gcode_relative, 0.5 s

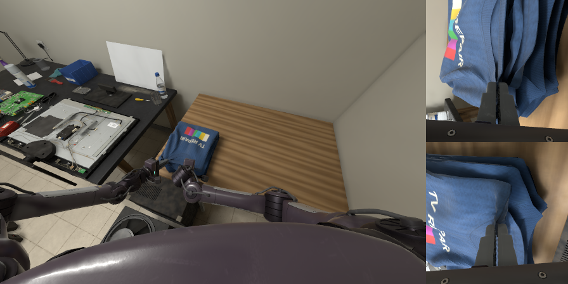R 469 83 109, 58 -5 -82, -78 27 -57, 2. L 522 223 96, 71 -48 -52, -50 18 -85, 2. Base. Head -5 54. Camera 128 -4 800, 58 -5 -81, -9 -100 0

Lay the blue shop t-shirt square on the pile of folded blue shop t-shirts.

T1 G91 G1 X-17.6 Y4.4 Z-16.4 A-3.3 B-9.0 C0.3 S4.0
T2 G91 G1 X-10.5 Y3.2 Z-10.9 A0.2 B0.1 C0.0 S3.8
